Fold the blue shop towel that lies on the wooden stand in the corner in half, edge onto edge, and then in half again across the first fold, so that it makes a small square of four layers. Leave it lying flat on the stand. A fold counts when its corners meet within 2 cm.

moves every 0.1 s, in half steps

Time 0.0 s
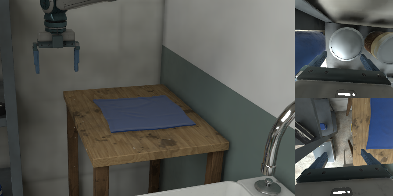C520 R431600565500600500595500531110e495519506 L184620561500600500595500531110e228584484

R502496494 L500498497
R502500494 L500496497
R501508496e500512500 Le499506504
R502518497e500524500 Le496516505
R502528497e500534500 Le495524506
R502534497e500538500 Le494526508
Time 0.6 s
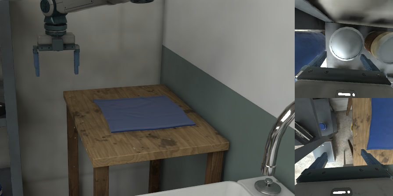C520 R431603565500600500595500531110e495522506 L184620561500600500595500531110e227586484

R501536496e500540500 Le494528508
R501532496e500536500 L500498497e494524508
R501522496e500528500 Le495518506
hold
R502502494
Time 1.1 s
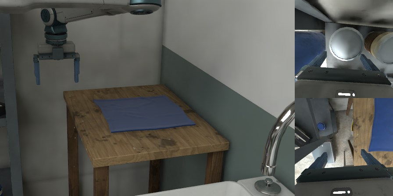C520 R431610565500600500595500531110e495529506 L184619561500600500595500531110e226591485

hold
hold
R507498500e501540488
R512500507498500499495e500580477
R523502520e494618478
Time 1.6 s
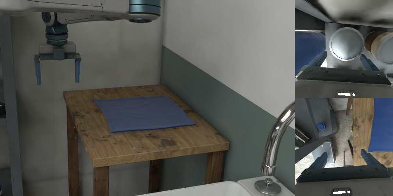C520 R432610566500600499595500531110e495534504 L184620561500600500595500531110e226591485

R534506531497500498489
R551510548495500496500
R566514559494500498481
R579516565494500498500
R592518564494500498492
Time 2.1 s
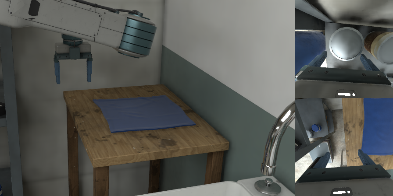C520 R444613577501600495595500531083e492555502 L184620561500600500595500531110e226591485

R602520561
R609520555501500498491
R615520547503502500500
R620520540504502501491
R622520534504502501500
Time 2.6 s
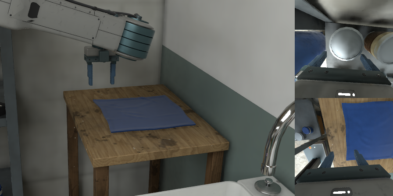C520 R467618589501600495595501531065e491557504 L184620561500600500595500531110e226591485

R621520529507500500490
R623520523509500502500
R624520518509500502489
R624522511510502503500
R624522505510502503487
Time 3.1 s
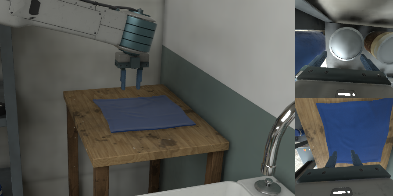C520 R493623594498600500595502530034e492553504 L184620561500600500595500531110e226591485

R623522500513502502500
R622524494513500502500
R621526486516500502500
R620528477518502503500
R617530468520502503500
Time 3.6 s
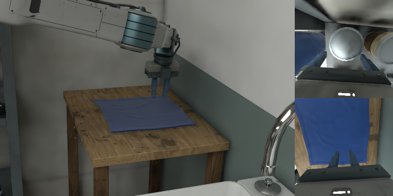C520 R518629592495599511595502530031e493552503 L184620561500600500595500531110e226591485

R613530463522502504500
R608532456525502504500
R602534451526502505500
R586536452526502505500
R568534456524502505500
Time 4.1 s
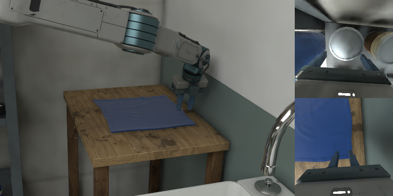C520 R539637584491596528596501529031e494552500 L184619561500600500595500531110e226591485

R545530464518502503500
R526522472512500501500
R510514483507500500500
hold
hold
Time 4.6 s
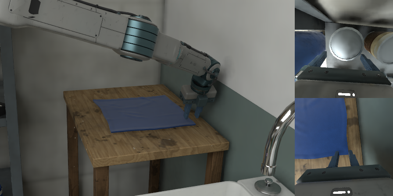C520 R544641580490593534596500529031e493556498 L184620561500600500595500531110e226591485

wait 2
R498496496
hold
R498500496498500499500
R496504495497500498500
R496508495496500499500
R495510496496500499500
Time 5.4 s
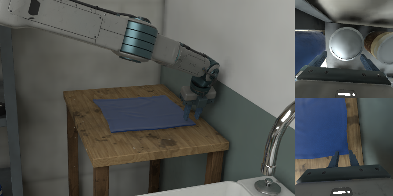C520 R544643579490594533596500529031e493557498 L184620561500600500595500531110e226591485

R495512496496500499500
R495512496
R495512496
R498510496
R498510496
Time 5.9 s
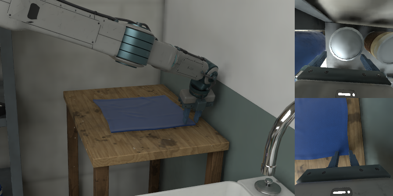C520 R543646579491595531596500529031e491561500 L184620561500600500595500531110e226591485

R498512496
R497512498
R498512496500500500497
R498496496
hold
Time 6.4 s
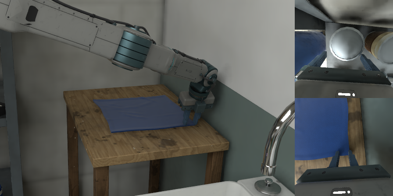C520 R543647579491595531596500529028e489563501 L184620561500600500595500531110e226591485

R500496497
hold
hold
hold
R498496499501500498503
R497498498
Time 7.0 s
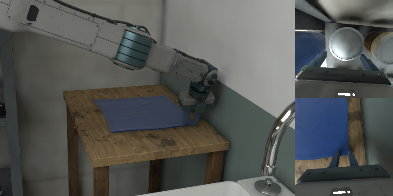C520 R543647579491595531596500529028e490562501 L184620561500600500595500531110e226591485

R497500498501502498496
R494500495
R492500494500500500490
R489500494500500500490
R491500496500500500490
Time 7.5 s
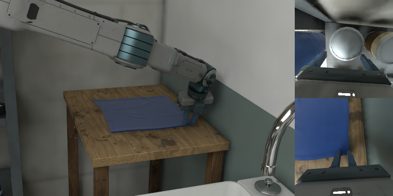C520 R542647579491595532596499528021e491561499 L184620561500600500595500531110e226591485

R491500496500500500490
R491502496500500500490
R489502494500500500490
R489502494500500500491
R492502494500500500495
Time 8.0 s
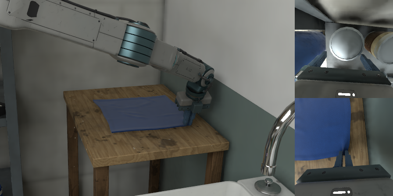C520 R540648579492595531596499528004e492560497 L184620561500600500595500531110e226591485

hold
hold
hold
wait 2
R492496494494500501500
R486488492488500499500
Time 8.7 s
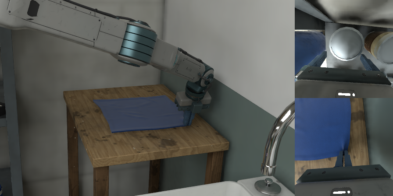C520 R540647578492595531596499528004e492559497 L184620561500600500595500531110e226591485

R477478490480500500500
R470466490473500500500
R460456487466498499500
R454448485461498498500
R450444483460498497500
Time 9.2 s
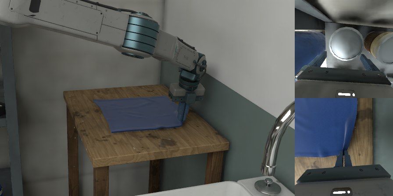C520 R534642577492599512596504528004e494554498 L184619561500600500595500531110e226591485

R448444479458500496500
R447442478458500496500
R442444474456498495500
R435444474456498495500
R428444469456498495500
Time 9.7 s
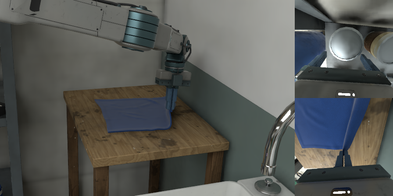C520 R523631573495598482596510527004e493551502 L184619561500600500595500531110e226591485

R418450466459498494500
R409456461460496493500
R402470461466496492500
R399484461473496492500
R398504463483496492500
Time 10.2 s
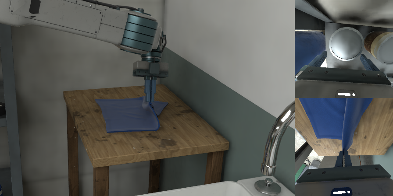C520 R504624567501590457596511526004e493553502 L184620561500600500595500531110e226591485

R401522465492498491500
R411544468503498492500
R423562472510498493500
R441572478519498494500
R458574483524500495500
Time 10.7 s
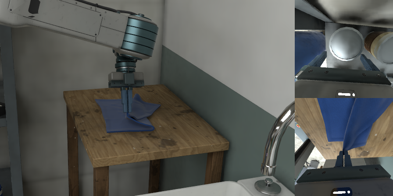C520 R487633561508591458596504528004e493556498 L184620561500600500595500531110e226591485

R476560489522500497500
R485544494517500498500
R492524497
hold
hold
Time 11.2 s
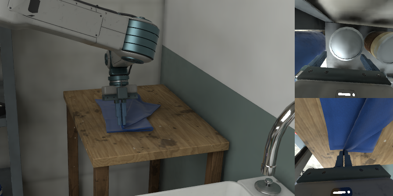C520 R484643560510594468596499528004e494557495 L184620561500600500595500531110e226591485

hold
hold
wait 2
R499496494
R499494494
hold
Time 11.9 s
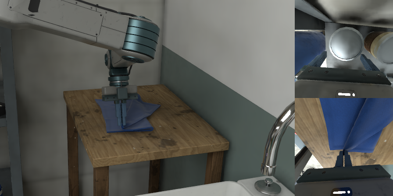C520 R484643560510594468596499528004e494556495 L184620561500600500595500531110e226591485

hold
hold
R502484497497502500500
R506472499493502502500
R512452504486504505500
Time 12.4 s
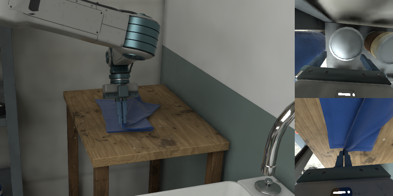C520 R485640560509594466596501528004e494555495 L184620561500600500595500531110e226591485

R520436507482506507500
R528426509480508510500
R538422509480510510500
R542426507483508510500
R544434505486508509500
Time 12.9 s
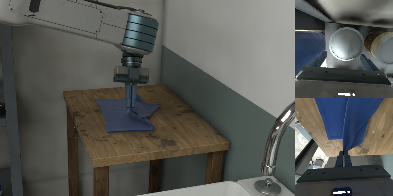C520 R491626563501589454597510521004e493553500 L184620561500600500595500531110e226591485

R538448503490506507500
R529462502494504505500
R516476499
hold
hold
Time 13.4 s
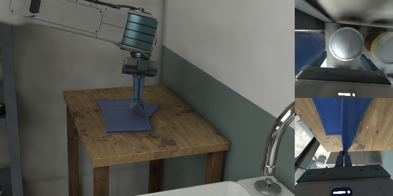C520 R496620564497587450597514519004e493552502 L184620561500600500595500531110e226591485

hold
hold
R488502493498500499500
R473512490498500496500
R452526484502500491500
R437538480506498489500
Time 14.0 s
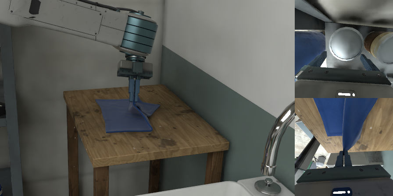C520 R492623562500587450598511519004e493554502 L184620561500600500595500531110e226591485

R433550480511498488500
R436560479517498488500
R449570484521498488500
R461572488526498489500
R476562492523498492500
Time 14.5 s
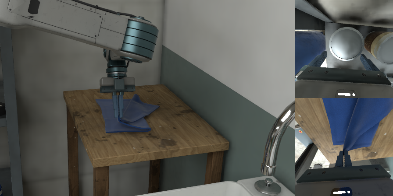C520 R481637560508592462598500521004e493557497 L184620561500600500595500531110e226591485

R485546494519498494500
R494526495512500497500
hold
hold
hold
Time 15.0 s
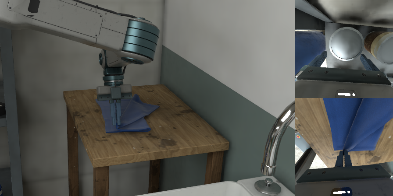C520 R480642559510594468598497522004e494557494 L184620561500600500595500531110e226591485

hold
R498496496500500500526
hold
hold
hold
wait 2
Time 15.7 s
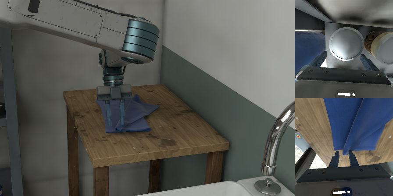C520 R479642559510594468598497522030e494557494 L184620561500600500595500531110e226591485

R499490504503502500500
R500478517504506498500
R504466541507512498500
R511458566512520497500
R524458588515526496500
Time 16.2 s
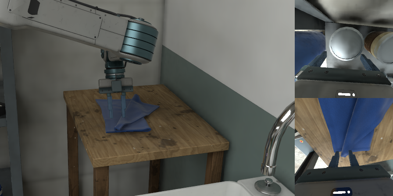C520 R481637567509596472599494514030e493558496 L184620561500600500595500531110e226591485

R536462605521528496500
R550470613524528495500
R558478616525528496500
R566488615528528496500
R570494613530528497500
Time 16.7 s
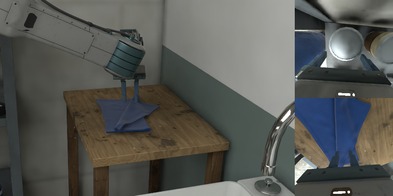C520 R492633591507599487599492492030e485569506 L184620561500600500595500531110e226591485

R574502611531528496500
R577508608532528497500
R575516599535528496500
R571522591535530496500
R560526573532530497500
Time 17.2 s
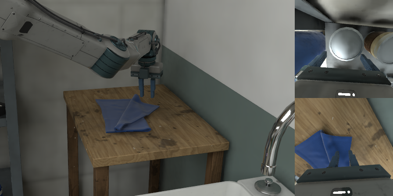C520 R507636612507599508595496470030e474574521 L184620561500600500595500531110e226591485

R546526555530526497500
R532524534524520498500
R521522518517514498500
R511516506510508497500
hold
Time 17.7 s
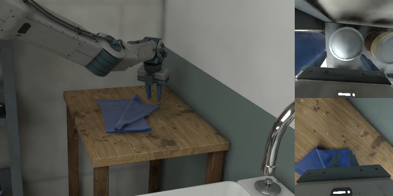C520 R513641619509598520591500458030e470574526 L184619561500600500595500531110e226591485

R501502498
hold
hold
hold
R498498496
R498506496
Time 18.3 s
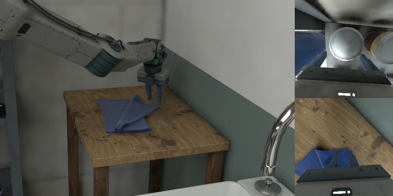C520 R513642619510597520591500458030e470575526 L184620561500600500595500531110e226591485

R499516494499500502500
R499524494
R498526496499502502500
R495518496
R495512496500500500494
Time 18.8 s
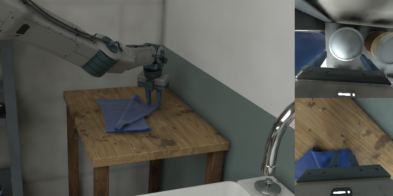C520 R513647618509598519591500458030e467575528 L184620561500600500595500531110e226591485

R494506498
R493504500500500500490
R490504500500500500490
R490504500500500500492
R489502502
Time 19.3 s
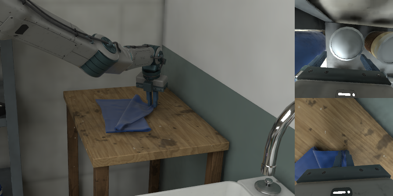C520 R512648619509598519591500458012e466576529 L184620561500600500595500531110e226591485

R492502501500500500494
R490502503500500500494
R492502501
R492502501
hold
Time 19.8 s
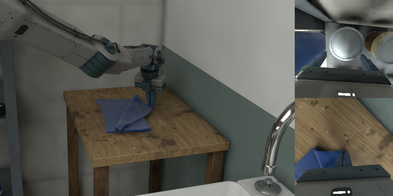C520 R510648619509598519591500458005e466576529 L184620561500600500595500531110e226591485

hold
hold
R492492497499498502500
R487478498497494500500
R477456498496486499500
R467434498494482498500
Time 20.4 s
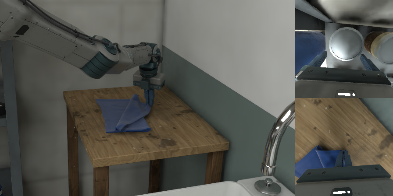C520 R509645620508598518592499461004e467577528 L184620561500600500595500531110e226591485

R455422494492478497500
R445418494491476498500
R438424493491474498500
R428432496491472498500
R418444496491472498500
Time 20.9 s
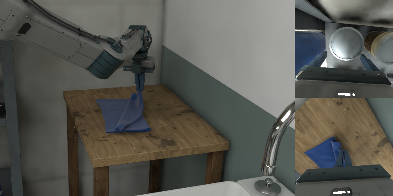C520 R497630619508599514597496477004e471575523 L184619561500600500595500531110e226591485

R411456498490474497500
R406476502490474497500
R404494505491474498500
R406512509491474498500
R412528514491474498500
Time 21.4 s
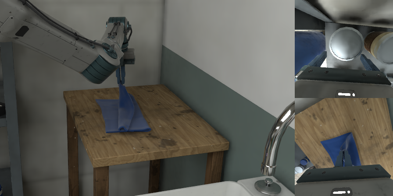C520 R479627620507599509600493496004e466580525 L184620561500600500595500531110e226591485

R423546519490474497500
R432558524490474497500
R448564526491476498500
R462564527491476498500
R478554523494482498500
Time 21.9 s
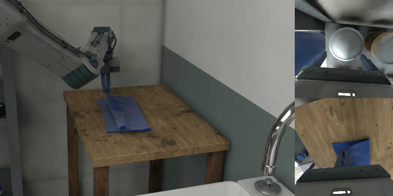C520 R466639625507600503599492515004e452587533 L184620561500600500595500531110e226591485

R485540516496486499500
R494522508498492499500
hold
hold
hold
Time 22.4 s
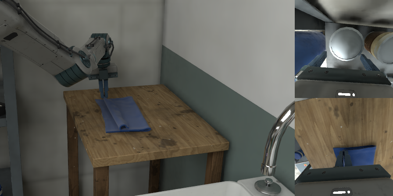C520 R464644628508600501597492521004e447587537 L184620561500600500595500531110e226591485

hold
hold
R498496499500500500526
hold
hold
R500496497
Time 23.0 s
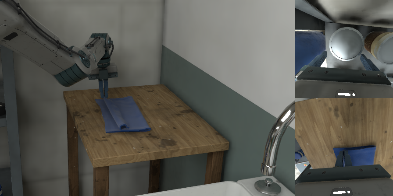C520 R464644628508600501597492521006e446587537 L184620561500600500595500531110e226591485

hold
hold
hold
hold
R501490496500506500500
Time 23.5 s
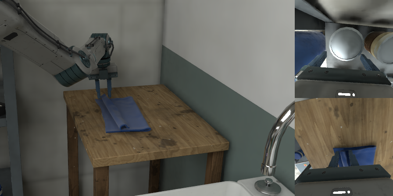C520 R464644628508600501597492521030e447587537 L184620561500600500595500531110e226591485

R502478494502516501500
R506468489502528501500
R512462481502538501500
R515464474502544501500
R520468467502546501500
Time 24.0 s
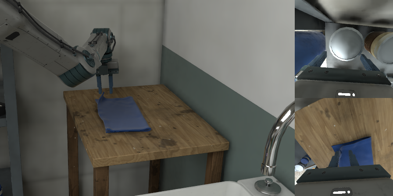C520 R466638625507600501600493498030e450586535 L184620561500600500595500531110e226591485

R523472462502546501500
R527476458500548503500
R530480453502548504513
R533484450502548504500
R535488446500548503528
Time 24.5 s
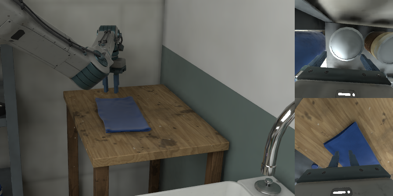C520 R472635617506600500593494464036e460585527 L184620561500600500595500531110e226591485

R536490445500546503500
R538494443502546501527
R538496443502546501500
R538500443502548504515
R536502445502548504500
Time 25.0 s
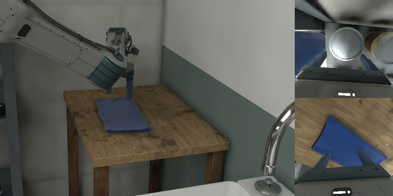C520 R480634606504600499576496435089e473580516 L184620561500600500595500531110e226591485

R535504446500548503515
R531508448500548503500
R528510453502548501506
R526512459502546501500
R522512464503546502500
